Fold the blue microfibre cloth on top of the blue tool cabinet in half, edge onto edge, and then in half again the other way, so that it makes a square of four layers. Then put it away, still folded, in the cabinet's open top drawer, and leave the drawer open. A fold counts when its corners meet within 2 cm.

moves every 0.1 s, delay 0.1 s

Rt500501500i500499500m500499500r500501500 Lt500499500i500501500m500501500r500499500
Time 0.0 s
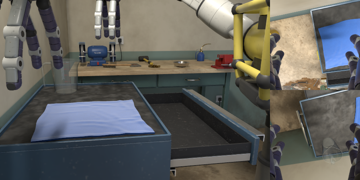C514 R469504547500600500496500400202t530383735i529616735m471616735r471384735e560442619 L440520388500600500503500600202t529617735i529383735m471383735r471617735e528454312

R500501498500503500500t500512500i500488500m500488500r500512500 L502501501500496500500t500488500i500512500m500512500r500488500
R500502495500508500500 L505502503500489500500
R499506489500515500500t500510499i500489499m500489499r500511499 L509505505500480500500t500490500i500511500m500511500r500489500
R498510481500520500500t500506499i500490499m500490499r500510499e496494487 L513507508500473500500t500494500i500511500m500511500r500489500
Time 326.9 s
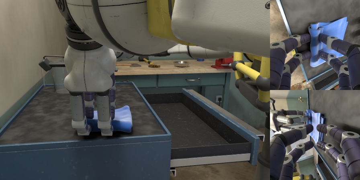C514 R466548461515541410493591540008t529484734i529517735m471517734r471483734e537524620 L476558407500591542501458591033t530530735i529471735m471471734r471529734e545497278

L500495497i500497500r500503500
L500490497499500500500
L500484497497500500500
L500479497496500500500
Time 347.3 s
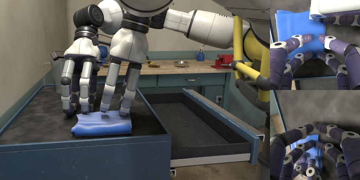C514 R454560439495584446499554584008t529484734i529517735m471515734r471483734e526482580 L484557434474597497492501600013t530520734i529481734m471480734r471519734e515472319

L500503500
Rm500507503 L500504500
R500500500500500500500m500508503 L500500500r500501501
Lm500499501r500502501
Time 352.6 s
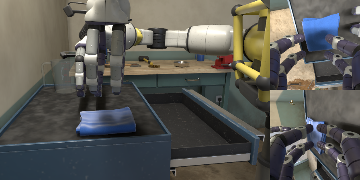C514 R464546452512550414492587549008t529484734i529517735m471517735r471483734e532515612 L480533416498600500500500600059t530542734i529457735m471457735r471543735e523471307

R512500501 L492501502500501498500
hold
hold
hold
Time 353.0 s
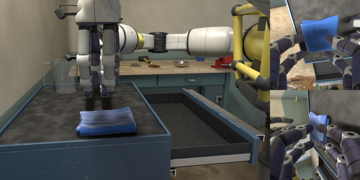C514 R468546452514547413492589546008t529484734i529517735m471517735r471483734e533518614 L478533416500600501501499600060t530542734i529457735m471457735r471543735e522471309

R497501500 L492501493503499501500t500503500i500497500m500497500r500503500
R494501500501499500500 L485503485507499500500t500506500i500494500m500494500r500506500
R492500499502498500500 L481505479510500500500r500505500
R492500498502497501500e493491487 L480506479511500500500t500505500i500495500m500495500r500505500
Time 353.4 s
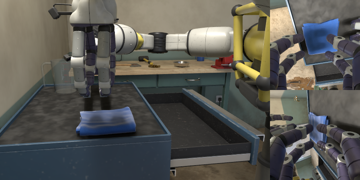C514 R466546453516547413492588547008t529484734i529517735m471517735r471483734e532518612 L473534412500600508501492600069t530548734i529453735m471452735r471548735e525476302

R492499498503497502500e493488486 L480507481511499500500t500504500i500496500m500496500r500504500
R492499498505497502500 L481508481511498500500t500505500i500495500m500495500r500505500
R491499496506498502500 L481509481510498501500i500496500r500504500
R490501495507497503500 L482512480509498501500t500505500i500495500m500495500r500505500
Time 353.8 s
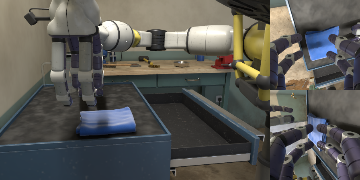C514 R462546452518553417488585551008t529484734i529517735m471517735r471483734e529513605 L465537404500597524499477597080t530553734i529448735m471448735r471552735e531485292

R488499493508496504500 L482513482508498501500i500496500m500496500r500504500
R487498490510496504500 L484514483507498501500t500505500i500494500m500494500r500506500
R488500484512496505500 L488513486506497501500t500504500
R488502478513496506500 L492513488505497501500
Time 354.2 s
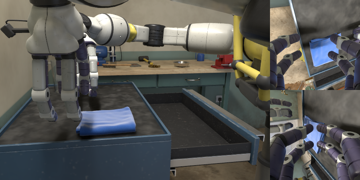C514 R457547448520564426480577560008t529484734i529517735m471517735r471483734e525505592 L458543398500594534497466594091t530558734i529442735m471442735r471558735e536492286

R489503474513497506500 L493512491503497502500
R489504473512498505500 L495514493502497501500
R490506474511498505500e496477452 L495516495501497501500
R491507475509498505500 L495520495501497501500e506505495
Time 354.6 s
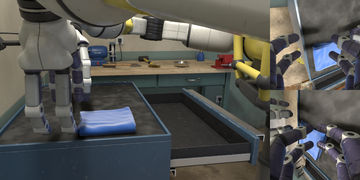C514 R452549438520576438472565570008t529484734i529517735m471517735r471483734e521496570 L455549395498593537493463593093t530559734i529441735m471441735r471559735e539496283

R494508479507499504500 L496523496
R496508484505500503500 L496522498500498501500
R497509490 L498522499
R498510493502501502500 L499522499
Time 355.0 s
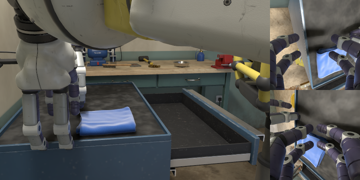C514 R450553432519581444469559574008t529484734i529517735m471517735r471483734e521494558 L453559394497593537491463592093t530559734i529441735m471441735r471559735e540498282

R499510497 L500518500
R501508498500500501500 L501514500
R500505500 L501508500
L500503500
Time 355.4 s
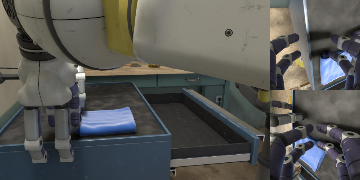C514 R450556431518581445468558575008t529484734i529517735m471517735r471483734e521496558 L454565394496593537491463592093t530559734i529441735m471441735r471559735e541501281

hold
hold
hold
R500502500
R500504500
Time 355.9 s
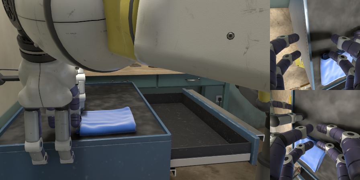C514 R450557431518581445468558575008t529484734i529517735m471517735r471483734e521496558 L453565394496593537491463592093t530559734i529441735m471441735r471559735e541501281

R500505500
R500505500
R500504500
R500504500
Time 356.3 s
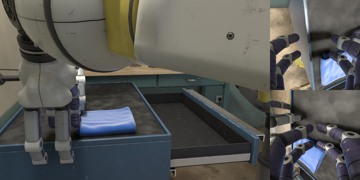C514 R450558431518581445468558575008t529484734i529517735m471517735r471483734e520497558 L453565394496593537491463592093t530559734i529441735m471441735r471559735e541501281

R500504500
R500504500
R500504500
R500504500m500501500
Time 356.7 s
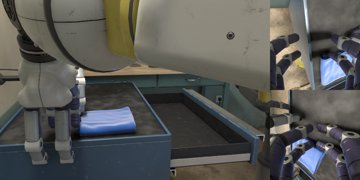C514 R450560431518581445468558575008t529484734i529517735m471516734r471483734e520498558 L453565394496593537491463592093t530559734i529441735m471441735r471559735e541501281

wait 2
Rm500504501
hold
Rm500504502
Rm500505502 L500502501
L501504501
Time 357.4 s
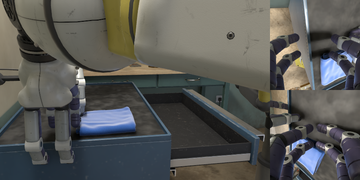C514 R450560431518581445468558575008t529484734i529517735m471515733r471483734e520498558 L453565394496593537491463592093t530559734i529441735m471441735r471559735e541501281

Rm500505502 L501505501
Rm500506503 L500505500
L500504500
Rm500506503 L500504500
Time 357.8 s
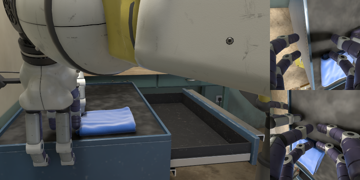C514 R450560431518581445468558575008t529484734i529517735m471515734r471483734e520498558 L454567394496593537491463592093t530559734i529441735m471441735r471559735e541501281

L500504500
L500504500
Rm500507502
hold
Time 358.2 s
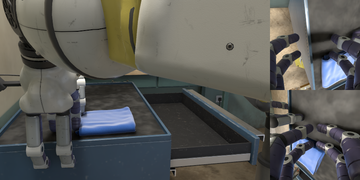C514 R450560431518581445468558575008t529484734i529517735m471515734r471483734e520498558 L454568394496593537491462592093t530559734i529441735m471441735r471560735e541502280

hold
R500503500m500507503 L500502500
R500505501 L500503500
L500502499
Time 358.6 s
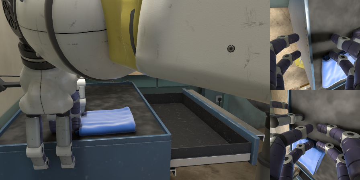C514 R450560431518581445468558575008t529484734i529517735m471515734r471483734e520498558 L454568394496593538491462592093t530559734i529441735m471441735r471560735e541502280

Rm500509503 L500502498
L500502497
Rm500511504 L500502496r500498500
L500501496r500497500
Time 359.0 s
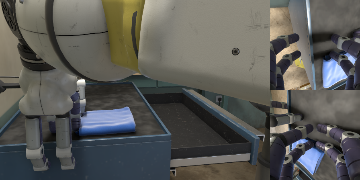C514 R450561431518581445468558575008t529484734i529517735m471514734r471483734e520498558 L454568393496593538491462592093t530559734i529441735m471441735r471562735e542502280

Rm500512504 L500501495r500496500
L500501495r500495500e503496498
Rm500513504 L500501495
Rm500513505 L500500495
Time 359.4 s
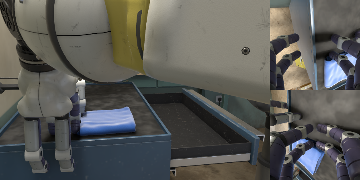C514 R450561431518581445468558575008t529484734i529517735m471515734r471483734e520498558 L454569391496593537491462592093t530559734i529441735m471441735r471560735e543501279

Rm500513505 L500501495
L500501496r500497499
Rm500514505 L500501497
L500501498
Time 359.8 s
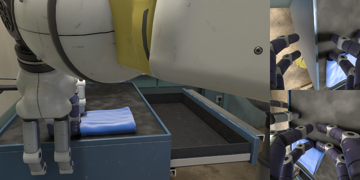C514 R450560431518581445468558575008t529484734i529517735m471515734r471483734e520498558 L454569389496593538491462592093t530559734i529441735m471441735r471559734e544502278

hold
Rm500514505 Lr500498500
Rm500515505
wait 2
L498495500r500498501
Rm500516505 L496490500
L495486502r500501500
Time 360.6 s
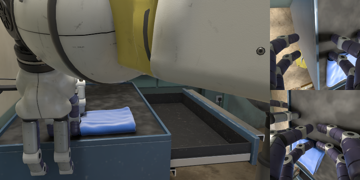C514 R450560431518581445468558575008t529484734i529517735m471515734r471483734e520498558 L454567389496593537491462592093t530559734i529441735m471441735r471558735e543501278

L496488504r500502500
Rm500516505 L497492504
hold
hold
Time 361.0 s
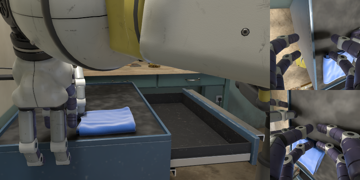C514 R450560431518581445469558575008t529484734i529517735m471516734r471483734e520498558 L452563390496593537491463592093t530559734i529441735m471441735r471559735e542500280

Rm500517505
hold
R500501500 L501501501
R500497500 L502502501
R498495499m500516505 L502502502
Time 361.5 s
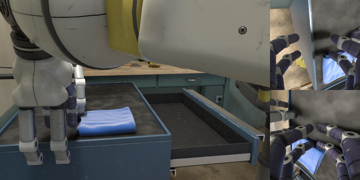C514 R450560431518581445469558575008t529484734i529517735m471519735r471483734e520498558 L453563390496593537491463592093t530559734i529441735m471441735r471559735e542500280

R497495498 L503502502
R495496496m500506502 L503503502
R492498496m500502501 L503504501
R492501496m500498500e500497488 L502504500
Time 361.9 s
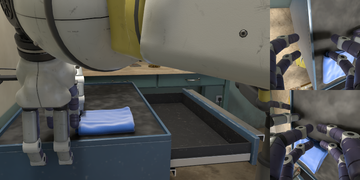C514 R448558430518581445468558575008t529484734i529517735m471530739r471483734e520497555 L454564391496593537491463592093t530559734i529441735m471441735r471559735e542501279

R494504496m500493498e501499492 L501504500
Rm500489496 L501502500
Rm500490496
hold
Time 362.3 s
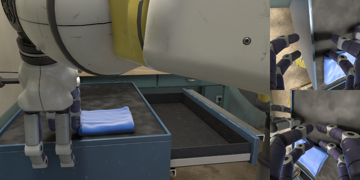C514 R446559428518581445468558575008t529484734i529517735m471521736r471483734e520497552 L454566391496593537491463592093t530559734i529441735m471441735r471559735e543501279

R500500500m500497499
L500501500
L500502500
L501504500
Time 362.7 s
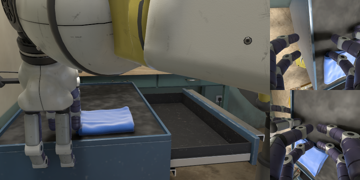C514 R446559428518581445468558575008t529484734i529517735m471517734r471483734e520497552 L454566391496593537491463592093t530559734i529441735m471441735r471559735e543501279

L501504500
L500504500
L500504500
L500505500
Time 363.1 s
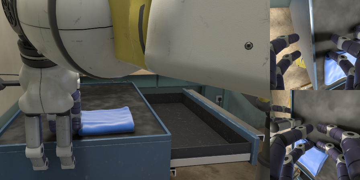C514 R446559428518581445468558575008t529484734i529517735m471517734r471483734e520497552 L455567391496593537491463592093t530559734i529441735m471441735r471559735e543502279

L500505500
L500505500
L500505500
hold
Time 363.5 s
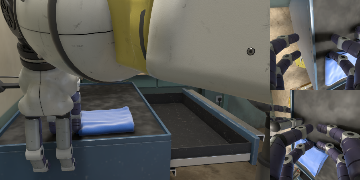C514 R446559428518581445468558575008t529484734i529517735m471517734r471483734e520497552 L455568391496592538491462592093t530559734i529441735m471441735r471560734e543502279

L500500500499500500500
hold
hold
Lr500498500
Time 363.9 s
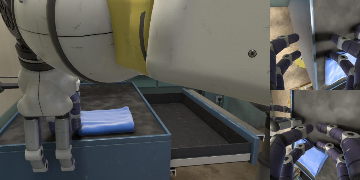C514 R446559429518581445468558575008t529484734i529517735m471517734r471483734e520497552 L454568391497592538491461592093t530559734i529441735m471441735r471561735e543502279

hold
hold
R500502501
R501503501 Lr500498500
R502504501
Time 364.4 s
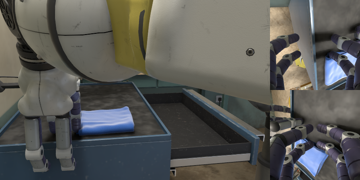C514 R446559429518581445468558575008t529484734i529517735m471517734r471483734e520497553 L455568391496592538491462592093t530559734i529441735m471441735r471560734e543502279

R504503501
R505502501
R506500501
R506500501 Lr500497500
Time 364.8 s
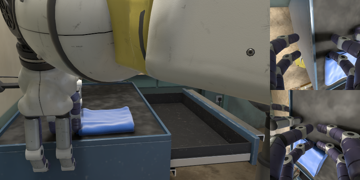C514 R448560429517581445468558575008t529484734i529517735m471517734r471483734e520497556 L455568391496592538491462592093t530559734i529441735m471441735r471560734e543502279

R505500501
R504500501
R503500500
R502500500
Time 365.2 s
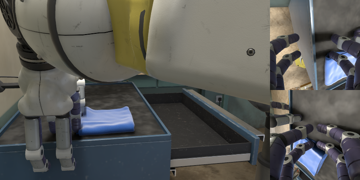C514 R450560429517581445468558575008t529484734i529517735m471517734r471483734e520497558 L455568391496592538491462592093t530559734i529441735m471441735r471560734e543502279

hold
Lr500497501
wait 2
R500501500 Lr500497500
R500503500
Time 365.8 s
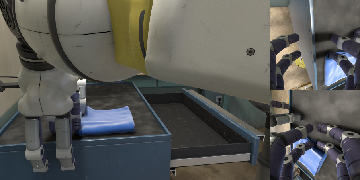C514 R451560429518581445468558575008t529484734i529517735m471517734r471483734e520497558 L455568391496592538491462592093t530559734i529441735m471441735r471560735e543502279

R500503500
R500503500
R500502500
R500503500
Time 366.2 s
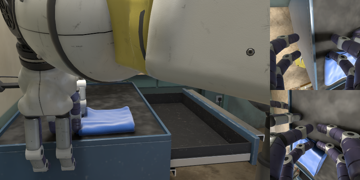C514 R451561429518581445468558575008t529484734i529517735m471516734r471483734e520498558 L455568391496592538491462592093t530559734i529441735m471441735r471560735e543502279

R500503500 Lr500497499
R500503500
hold
R500502499m500503502
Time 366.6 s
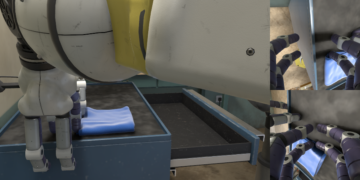C514 R451562430518581445468558575008t529484734i529517735m471514733r471483734e520498558 L455568391496592538491462592093t530559734i529441735m471441735r471560734e543502279

Rm500504502
hold
Rm500505502
R501502500498500503500m500506503 Lr500497500
R502501500497500506500
Rm500507503
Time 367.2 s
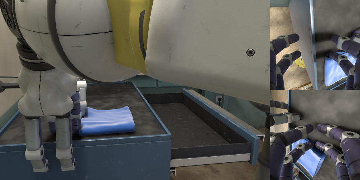C514 R451561430515581443466558574008t529484734i529517735m471514733r471483734e520498562 L455568391496592538491462592093t530559734i529441735m471441735r471560734e543502279

R500502501499500502500m500508503
R500503502m500508503
R499503503m500509503
R499503504 Lr500497501
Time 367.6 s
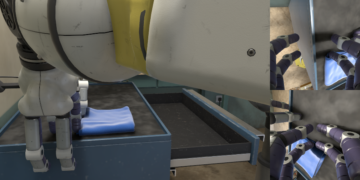C514 R451561430513581443465558574008t529484734i529517735m471514734r471483734e521498564 L455568391496592538491462592093t530559734i529441735m471441735r471560734e543502279

R499503504m500510504
R499503505m500511504r500500501
R499503505m500512504
R499503505
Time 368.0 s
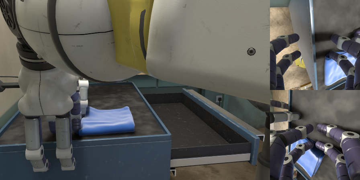C514 R451561431513581443465558574008t529484734i529517735m471514734r471482735e521498565 L455568391496592538491462592093t530559734i529441735m471441735r471559735e543502279

R499503505m500513504
R499503504r500501499 Lr500498500
R499503503m500514504e501497503
Rm500514504r500501499 Lr500498499
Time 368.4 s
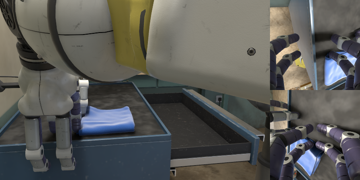C514 R451561433513581443465558574008t529484734i529517735m471514734r471483735e521497566 L455568391496592538491462592093t530559734i529441735m471441735r471559735e543502279

Rm500515505
hold
Rm500515505
Rm500516505
R498499500
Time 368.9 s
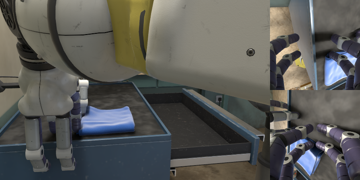C514 R451561433513581443465558574008t529484734i529517735m471515734r471483734e521497566 L455568391496592538491462592093t530559734i529441735m471441735r471560734e543502279

R496495499500500500500m500516505
R491494499501500499500
R488494500501500498500
R489491502498500497500m500505501
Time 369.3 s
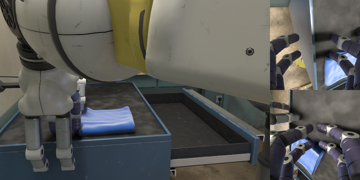C514 R448558433515581443467558574008t529484734i529517735m471528738r471483734e521497561 L455568391496592538491462592093t530559734i529441735m471441735r471560734e543502279

R492487506495502496500m500497499 Lr500497501
R496485512493504495500m500489497 Lr500497501
R501485516490505495500m500488497
R510487520488505495500
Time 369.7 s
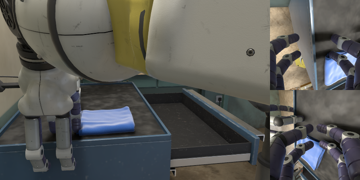C514 R446552436518574435474567570008t529484734i529517735m471521736r471483734e521500567 L455568391496592538491462592093t530559734i529441735m471441735r471560735e543502279

R517489523487506495500m500496498e508516563
R523492524486506494500
R526493524485505494500 Lr500497500
R527496523486504494500
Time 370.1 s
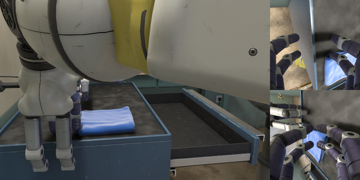C514 R455548445515560422485580558008t529484734i529517735m471517734r471483734e525507594 L455568391496592538491461592093t530559734i529441735m471441735r471559735e543502279

R528497521488503494500
R526498516490502495500
R521500511492501496500e513519528
R512501506
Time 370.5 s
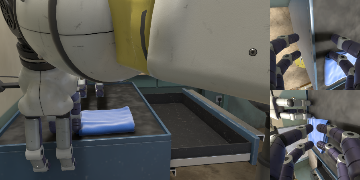C514 R465546452513548413492588548008t529484734i529517735m471517734r471484734e532516612 L455568391496592538491461592093t530559734i529441735m471441735r471559735e543502279

hold
Lr500498499
R500500499499499499500
hold
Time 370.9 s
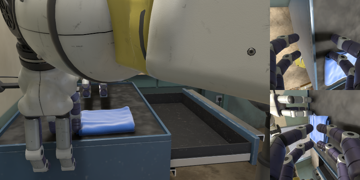C514 R466546452514546413493589546008t529484734i529517735m471517734r471483734e533518613 L455568391496592538491462592093t530559734i529441735m471441735r471560734e543502279

hold
R490500498504497502500 Lr500498500
R481499495508494505500
R476498490512492506500
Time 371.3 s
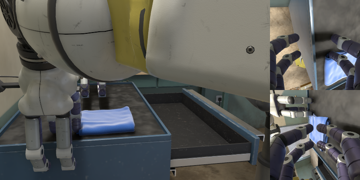C514 R463546452516550415488586549008t529484734i529517735m471517734r471484734e530515608 L455568391496592538491462592093t530559734i529441735m471441735r471559734e543502279

R477499485514493507500 Lr500498501
R479500481514495507500
R480501477515496507500e487462445
R483504473515497507500
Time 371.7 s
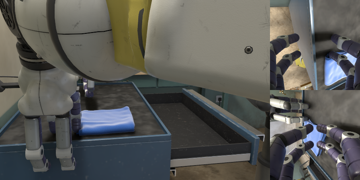C514 R454547445520566428476575562008t529484734i529517735m471517734r471484734e523503586 L455568391497592538491462592093t530559734i529441735m471441735r471559735e543502279

R485505470514498508500
R487508470511499508500
R488510471509499507500
R491513474506500506500
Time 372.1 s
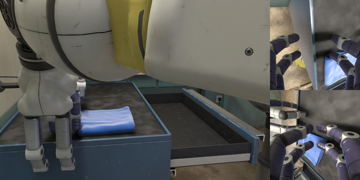C514 R448551434517578440467562571008t529484734i529517735m471517734r471484734e521496563 L455568391497592538491462592093t530559734i529441735m471441735r471559735e543502279

R495515479504500505500
R497515488e500500491 Lr500498500
R499514494
R499509498
